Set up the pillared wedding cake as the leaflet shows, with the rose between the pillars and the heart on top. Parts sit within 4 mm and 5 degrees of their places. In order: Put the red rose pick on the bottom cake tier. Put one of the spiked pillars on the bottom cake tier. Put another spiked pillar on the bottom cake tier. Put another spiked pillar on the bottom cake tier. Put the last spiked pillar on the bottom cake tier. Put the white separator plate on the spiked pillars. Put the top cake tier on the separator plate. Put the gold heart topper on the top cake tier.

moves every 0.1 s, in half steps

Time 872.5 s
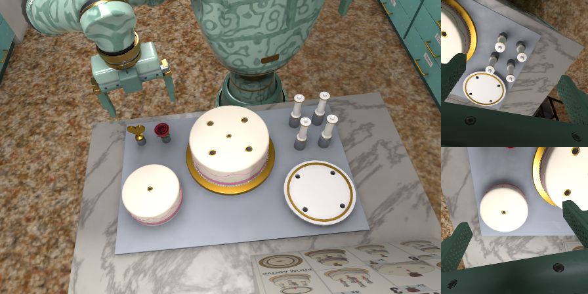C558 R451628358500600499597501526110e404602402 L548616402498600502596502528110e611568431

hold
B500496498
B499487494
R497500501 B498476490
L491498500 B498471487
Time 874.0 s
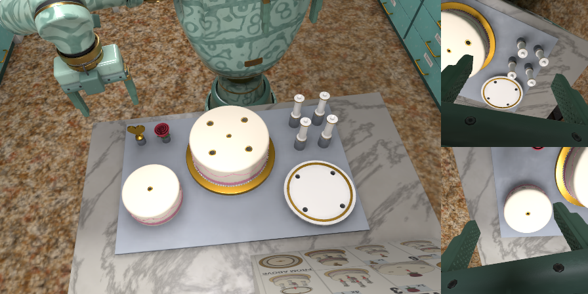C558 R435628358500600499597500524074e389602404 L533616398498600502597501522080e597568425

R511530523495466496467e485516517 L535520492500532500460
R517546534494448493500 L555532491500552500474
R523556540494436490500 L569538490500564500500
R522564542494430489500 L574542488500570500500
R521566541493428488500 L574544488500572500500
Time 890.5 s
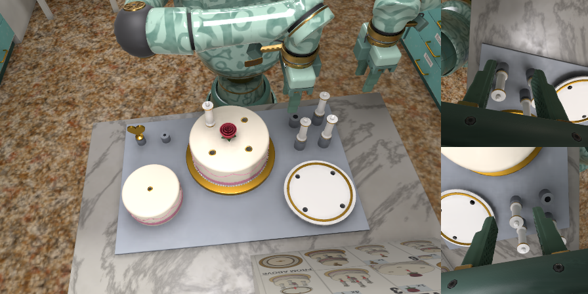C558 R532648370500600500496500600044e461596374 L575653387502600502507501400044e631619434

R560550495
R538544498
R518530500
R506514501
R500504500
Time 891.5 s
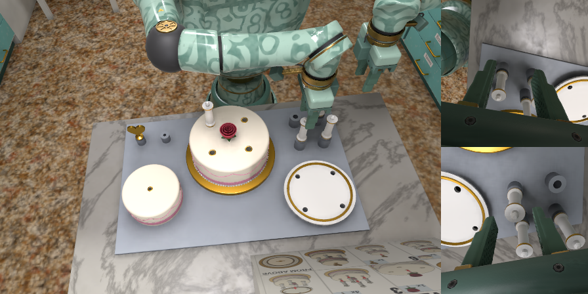C558 R541663369501600500496501600044e470605374 L575653387502600502507501400044e631619434

R499542497
R497528501
R499516502
R499508502
R499504502
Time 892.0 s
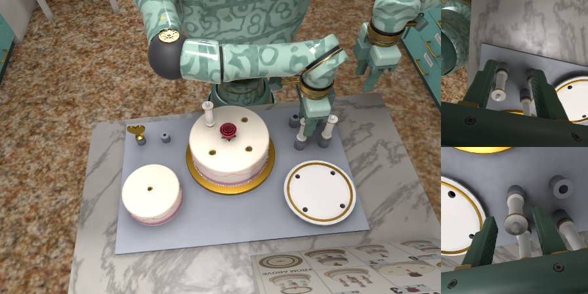C558 R541669369501600499496501600044e470610373 L575653387502600502507501400044e631619434

hold
hold
R499498502501500498472
hold
hold
hold
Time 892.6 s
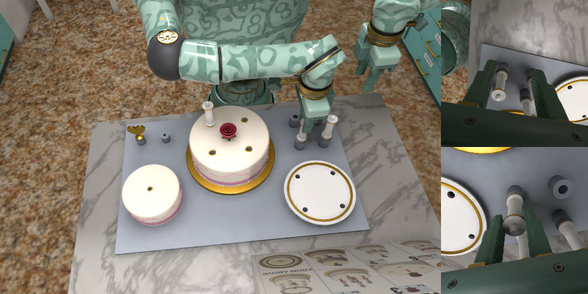C558 R541669369502600500496500600025e469610373 L575653387502600502507501400044e631619434

R502496501
R502476501
R501452503 L497500501
R499422502 L481498502
R496402500 L463500504
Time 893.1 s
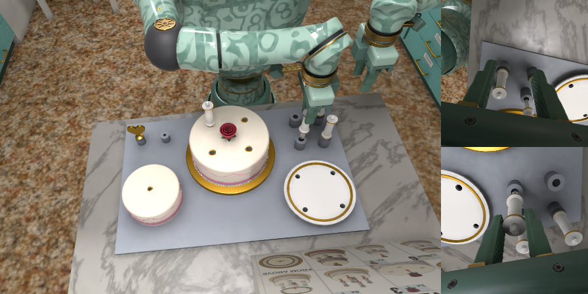C558 R542657369502600500495501600025e469604374 L573653387502600502507501400044e630619433

R482392496 L442500506
R465392490 L429502504
R441406483 L428506503e459502456
R422422479 L438512504e462510462
R406444474 L460516505
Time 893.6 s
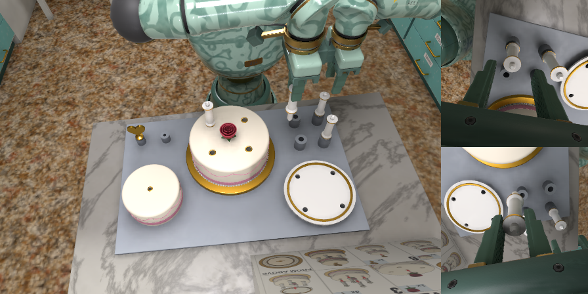C558 R528633365503600499496501600025e459589376 L557655388502600502507502400044e622619423

R396462471 L479516503
R389480468e402504502 L492510503
R386494466 L497504501
R386510466
R389522468
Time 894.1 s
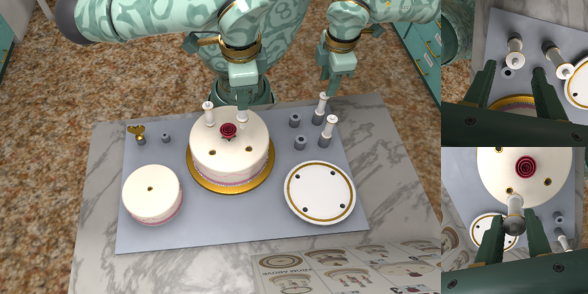C558 R499630357503600500495501600025e434589377 L555657389502600502507501400044e620621422

R400534473
R417540479
R447542486
R475536493
R495522497
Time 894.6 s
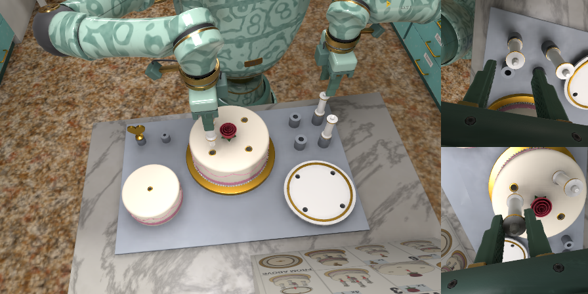C558 R485640352502600500496500600025e419598380 L555657389502600502507501400044e620621422

hold
hold
R499498502
R499500502 L499502502
R497514501497500501500 L500522500500502500500
R495528502 L500542500
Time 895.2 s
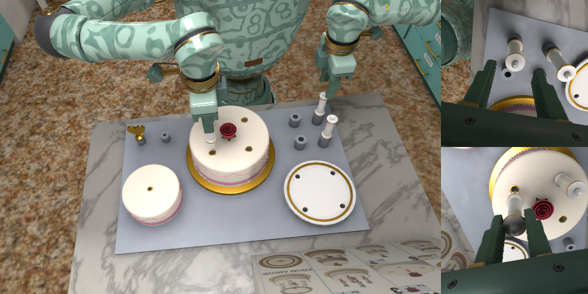C558 R484642353501600499495501600025e418599380 L555660389502600502506502400044e620622422

R496540500 L500550500
R498542499 L500542500
R499544502 L501530503
R499540502 L499516502
R499532502
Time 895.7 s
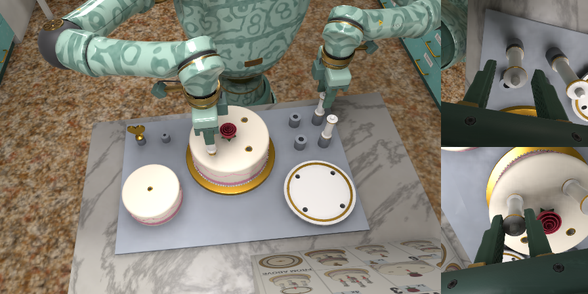C558 R484653352501600499496501600025e417605380 L555668389502600502506502400044e620630423

R499522502
L500500500
hold
hold
hold
R499500502500500500519 L499498502500500500472
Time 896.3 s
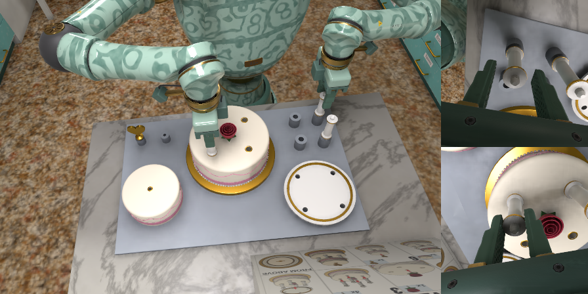C558 R484655352502600499496501600025e417607379 L555668388502600502506501400044e620630423

hold
hold
R500498500
R498484499 L500490500e498498499
R496460500 L500470500e500482496
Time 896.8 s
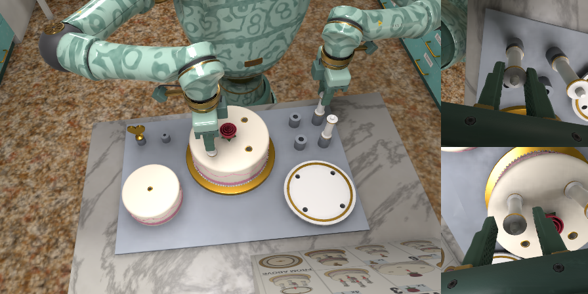C558 R484654352502600499496501600044e417607380 L555668388502600502506502400025e620630423

R485436491500496500536 L500446500e500458491
R468424474500492500500 L499422502e501434489
R452436457502492501500 L487408499e492420485
R442468449502492501500 L472406493e477416478
R449500454499494502500 L452412489e457422469
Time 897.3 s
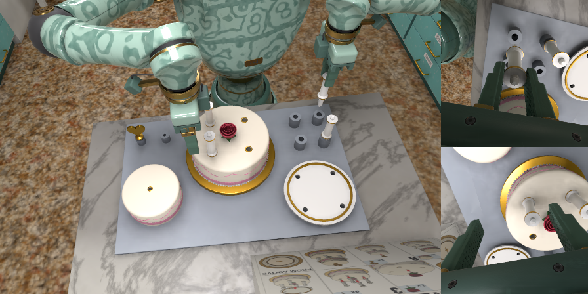C558 R475639344502600500490500599080e414600382 L552648388502600501506501400025e618613420

R468522469499494502500 L433424484e440428463
R486524487 L419436480e427442459
L411452478e417454461
L407466476e411468463
R499498502 L405476475e410480466
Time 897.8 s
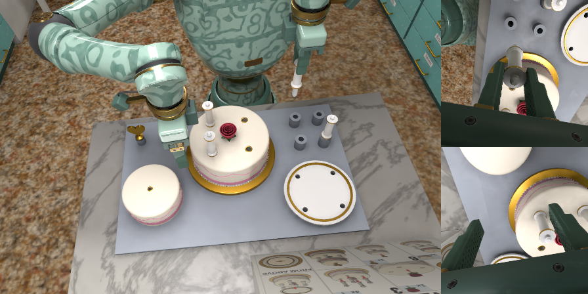C558 R471643340501600499487501599080e412603382 L532633382503600502506502400025e598598410

L404490475e408494470
L398498472e397496474
L405512477e406506480
L419526484e422524483
L444534487
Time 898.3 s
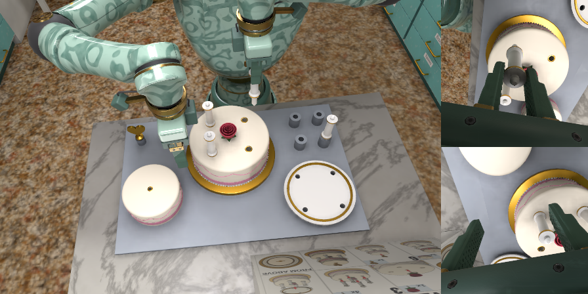C558 R470643340501600499487501599080e412604382 L507634376503600502506502400025e574598404

L473534492
L493524497
L499512502
L501504503500500500500
R500500500
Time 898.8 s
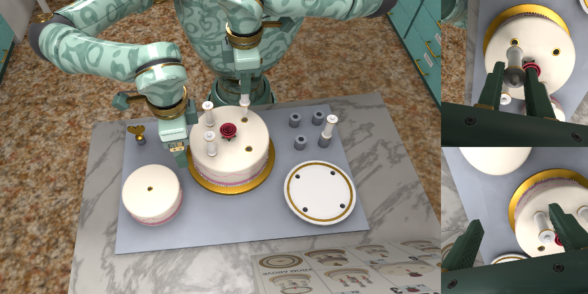C558 R470643340501600499487501599080e412604382 L504639375502600502506502400025e571603403

hold
hold
L498516499
L496534498
L497544501
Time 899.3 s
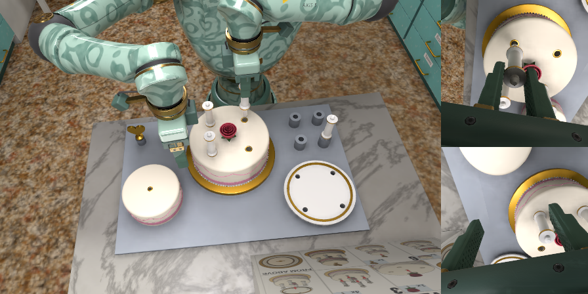C558 R470643340501600499487501599080e412604382 L503643375502600502506502400025e571605403

L498546504500500500500
L499544502
L500542500
L500532500
L500520500
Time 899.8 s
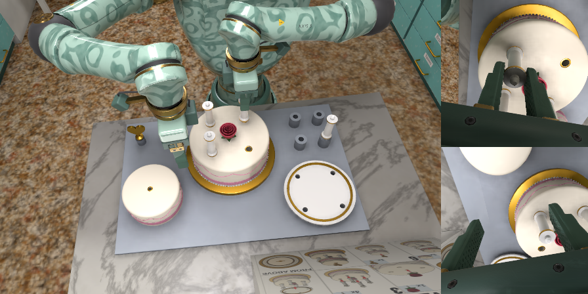C558 R470643340501600499487501599080e412604382 L503654375502600502506502400025e572613402

L500508500
hold
hold
L499500502500500500519
hold
